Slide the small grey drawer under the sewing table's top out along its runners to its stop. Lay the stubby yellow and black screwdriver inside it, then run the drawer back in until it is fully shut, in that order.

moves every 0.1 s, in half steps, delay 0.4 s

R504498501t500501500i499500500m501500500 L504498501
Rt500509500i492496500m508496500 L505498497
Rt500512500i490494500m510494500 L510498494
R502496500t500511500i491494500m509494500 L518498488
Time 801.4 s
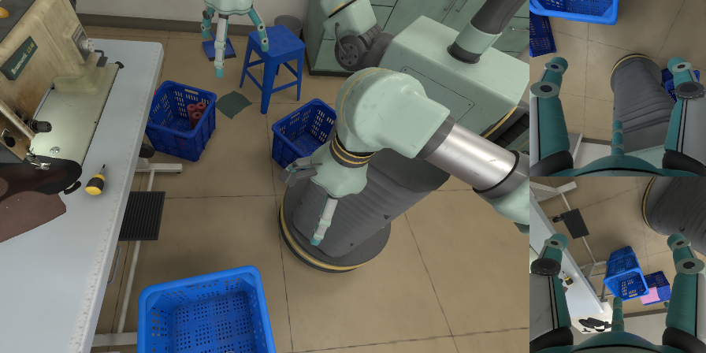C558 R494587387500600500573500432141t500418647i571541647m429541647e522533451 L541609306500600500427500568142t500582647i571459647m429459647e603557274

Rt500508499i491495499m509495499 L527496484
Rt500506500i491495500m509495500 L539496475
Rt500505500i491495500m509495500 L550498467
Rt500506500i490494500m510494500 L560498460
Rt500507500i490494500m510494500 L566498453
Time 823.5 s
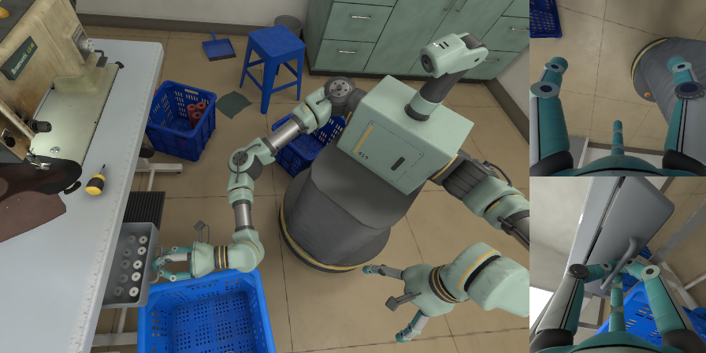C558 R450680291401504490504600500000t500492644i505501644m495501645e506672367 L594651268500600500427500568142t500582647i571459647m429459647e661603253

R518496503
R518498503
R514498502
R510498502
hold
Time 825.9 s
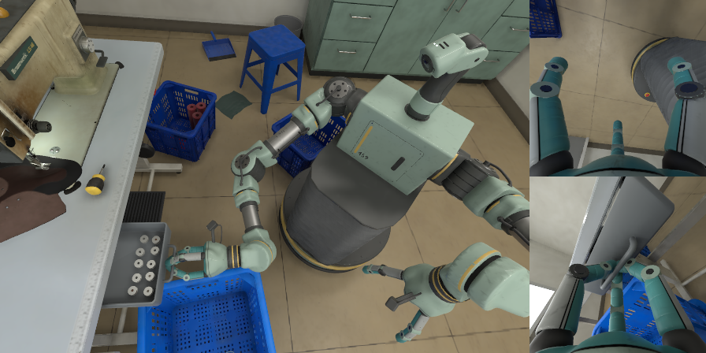C558 R459680291401504490504600500000t500492644i505501644m495501645e509677367 L594651268500600500427500568142t500582647i571459647m429459647e661603253

hold
hold
R503498503
R508496502
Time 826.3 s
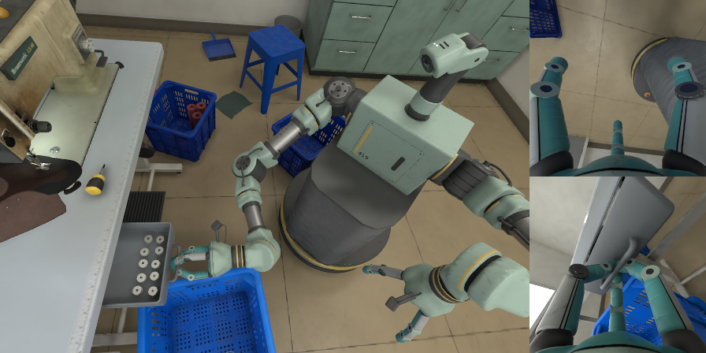C558 R461680291401504490504600500000t500492644i505501644m495501645e510678367 L594651268500600500427500568142t500582647i571459647m429459647e661603253

R514496502
R520496503
R520496503
R516496502
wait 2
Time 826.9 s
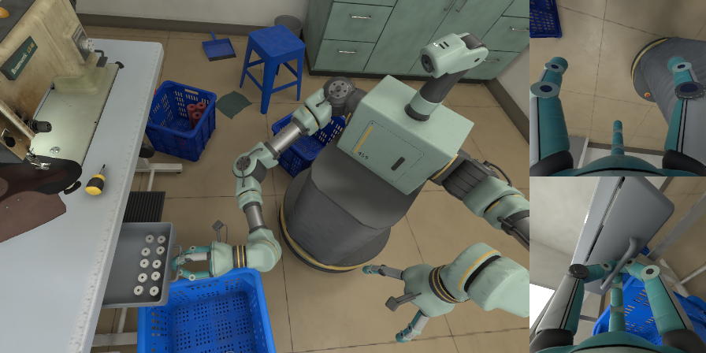C558 R462680291401504490504600501000t500492644i505501644m495501645e510678367 L594652268500600500427500568142t500582647i571459647m429459647e661603253

hold
R506496501
R510498502
R516496502
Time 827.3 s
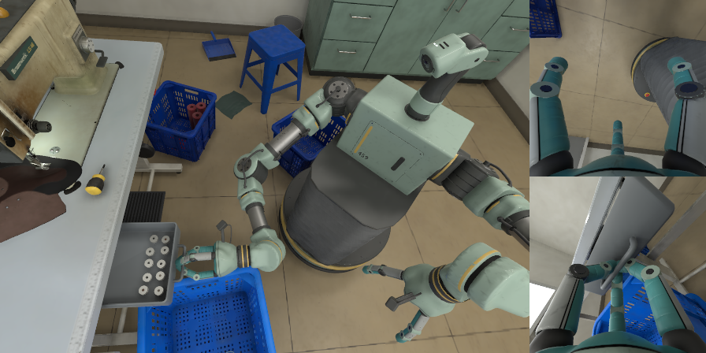C558 R465680292401504490504600501000t500492644i505501644m495501645e511680367 L594651268500600500427500568142t500582647i571459647m429459647e661603253

R520496503
R518496503
R516496502
hold
hold
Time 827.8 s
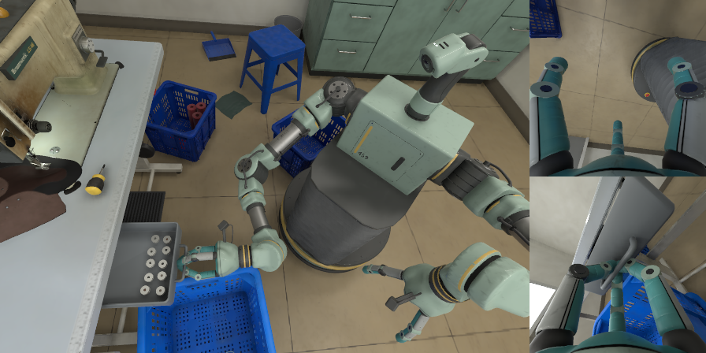C558 R466680292401504490504600500000t500492644i505501644m495502645e512680367 L594651268500600500427500568142t500582647i571459647m429459647e661603253

Rt500518489
hold
hold
R504496501
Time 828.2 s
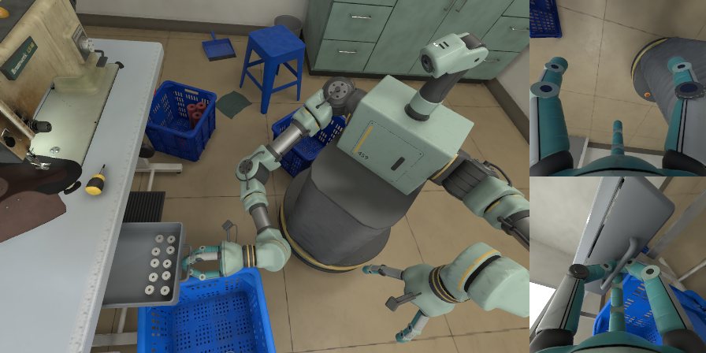C558 R469680292401504490504600500000t500492644i505501644m495502645e513682366 L594651268500600500427500568142t500582647i571459647m429459647e661603253

R508496502
R514498502
R518498501
R518498501
R516496502
R512496503
hold
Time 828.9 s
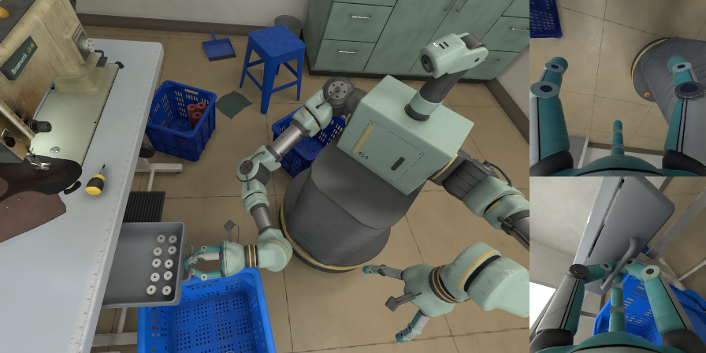C558 R470680292401504490504600500000t500492644i505501644m495502645e513682366 L594651268500600500427500568142t500582647i571459647m429459647e661603253

hold
hold
R506496501
R510496502
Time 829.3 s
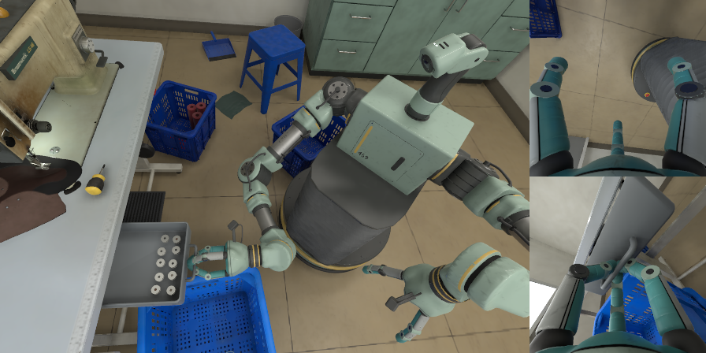C558 R472680292401504490504600500000t500492644i505501644m495502645e514684366 L594652268500600500427500568142t500582647i571459647m429459647e661603253

R516496502
R520498503e505502495
R520498503
R516498502
hold
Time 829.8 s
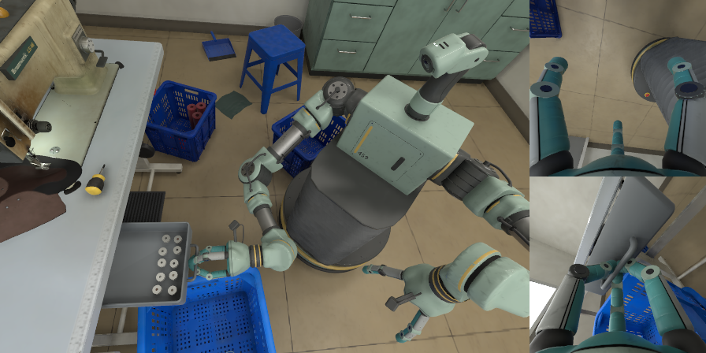C558 R473680292401504490504600500000t500492644i505501644m495502645e515684366 L594651268500600500427500568142t500582647i571459647m429459647e661603253

hold
hold
R503498503
R508498502
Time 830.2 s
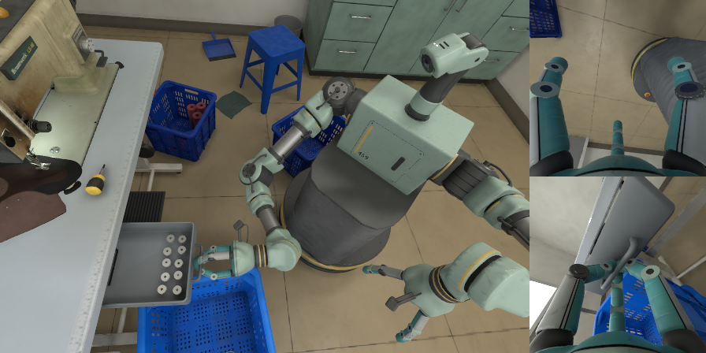C558 R476680292401504490504600500000t500492644i505501644m495502645e516685365 L594651268500600500427500568142t500582647i571459647m429459647e661603253

R514498503
R516496502
R516496502
R512498501
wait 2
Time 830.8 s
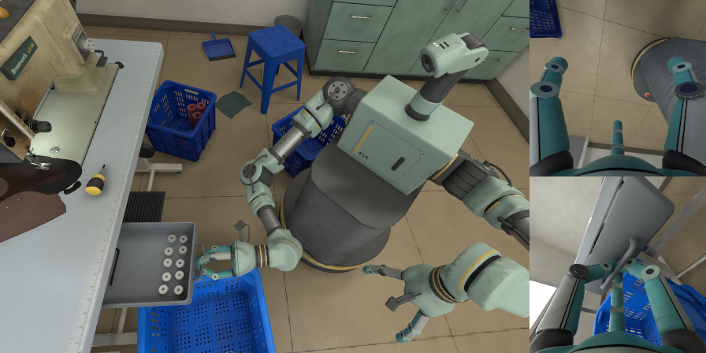C558 R477680292401504490504600500000t500492644i505501644m495502645e516685365 L594652268500600500427500568142t500582647i571459647m429459647e661603253

hold
R512496501
R514496502
R518496503
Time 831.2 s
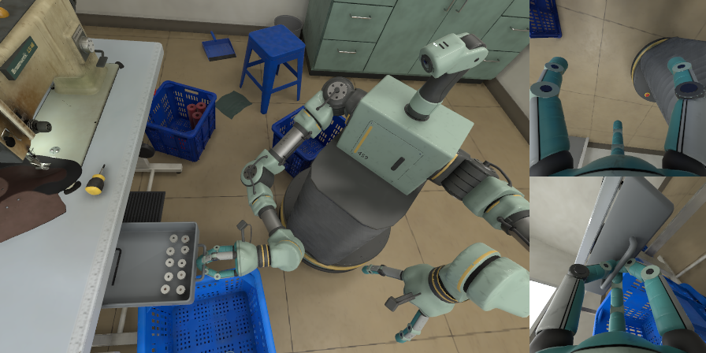C558 R478680292401504490504600500000t500492645i505501644m495501645e517686365 L593652268500600500427500568142t500582647i571459647m429459647e661603253

R518498503
R518498501t500519488
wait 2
Rt500516490i479489483m522489483
Rt500501496i495499494m506498493
Rt500484501i515510501m486510501
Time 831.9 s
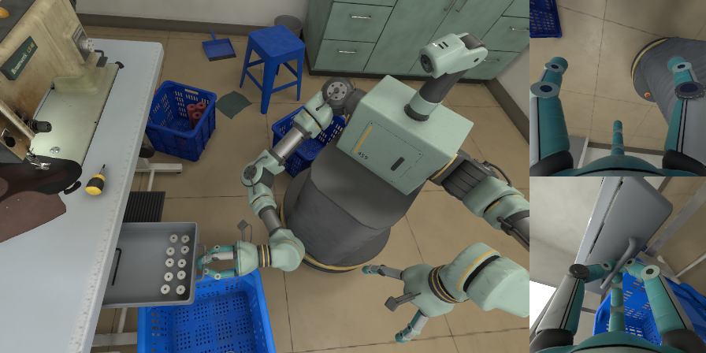C558 R479680292401504490504600500000t500491645i505501645m495501645e517686365 L593651268500600500427500568142t500582647i571459647m429459647e661603253

Rt500479502i522514502m479514502
Rt500480502i521512503m479512503
R501498502t500490501
Rt500498500i505503500m495503500
Ri501501500m499500500 L500498502
hold
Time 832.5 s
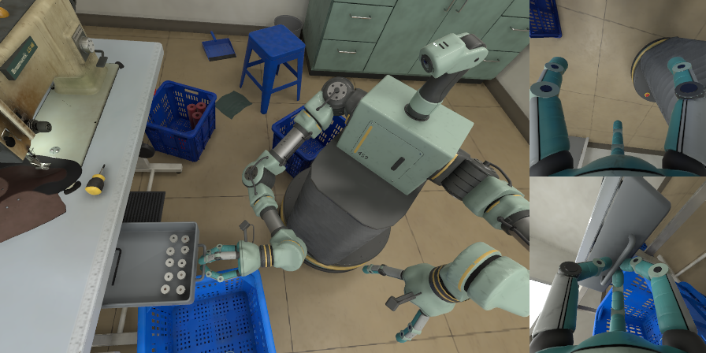C558 R481680292401504489504600500021t500478646i515509645m486509645e518687364 L594651268500600500427500568142t500582647i571459647m429459647e662603253

L501498502
hold
hold
R503496503
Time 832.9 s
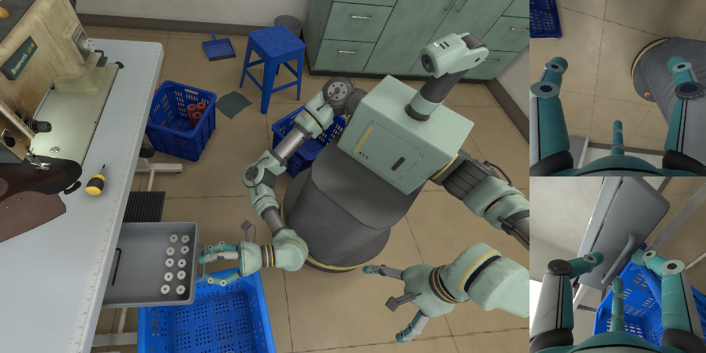C558 R481680292401504490504600500046t500469647i527516647m473516647e518687364 L594652268500600500427500568142t500582647i571459647m429459647e661603253

R508496502
R516498504
R522498503 L500496502
R526498503
R526498503
R522498502
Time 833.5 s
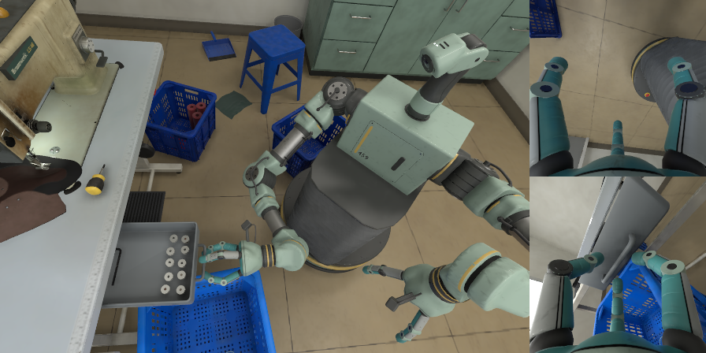C558 R482680292401504490504600500046t500469647i527516647m473515647e519687364 L594652268500600500427500568142t500582647i571459647m429459647e661603253

R516498504
hold
hold
hold
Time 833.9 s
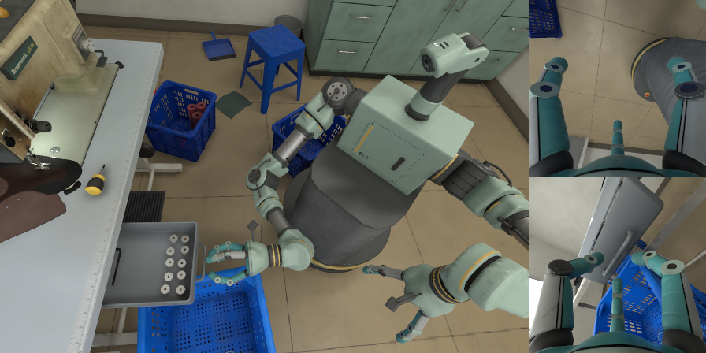C558 R486680292401504489504600500046t500469647i527516647m473515647e521689364 L594652267500600500427500568142t500582647i571459647m429459647e661603253

hold
R501490502e497488497 L500490502e498496500
R501476502e497476497 L500478502e498482500
R500458502e499462498 L500460502e498466500
R500444502e499452498 L501446504e498452501
R500440502e499448498 L501438504e498448501
